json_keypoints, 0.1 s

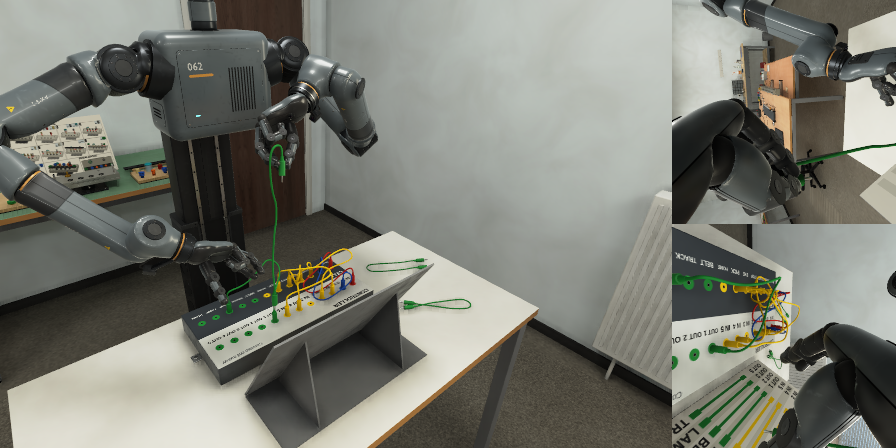R 399 -135 215, 67 31 -67, -42 91 0, 96, tips 17 -13 122, 29 102 125, 6 107 125, -13 40 66. L 459 -51 504, 67 -32 -67, 43 90 0, 0, tips 18 -37 123, 24 -50 123, 6 -58 126, -14 -43 57. Base. Camera 1104 -448 763, -68 57 -46, 63 77 2
{"right": {"points": [318.5, -172.3, 295.3, 423.5, -187.9, 214.7, 374.8, -82.7, 214.3], "thumb": [16.6, -13.2, 121.7], "index": [28.7, 102.1, 124.8], "middle": [5.6, 107.0, 125.1], "ring": [-13.1, 40.3, 66.4]}, "left": {"points": [379.1, -12.8, 584.5, 463.8, -42.3, 504.0, 454.9, -60.5, 504.0], "thumb": [17.7, -36.9, 123.4], "index": [23.7, -49.8, 123.5], "middle": [5.6, -57.6, 125.6], "ring": [-13.5, -42.5, 56.5]}, "base": [0.0, 0.0, 0.000]}

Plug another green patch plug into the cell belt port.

{"right": {"points": [321.3, -170.7, 294.7, 426.4, -186.4, 214.1, 377.6, -81.1, 213.8], "thumb": [16.6, -10.2, 122.7], "index": [28.7, 104.6, 123.9], "middle": [5.6, 107.2, 125.1], "ring": [-13.3, 40.1, 65.8]}, "left": {"points": [379.0, -13.0, 584.5, 463.5, -42.6, 504.0, 454.8, -60.7, 504.0], "thumb": [17.6, -44.4, 121.7], "index": [24.0, -48.0, 123.4], "middle": [5.6, -51.9, 123.0], "ring": [-13.4, -42.6, 57.3]}}
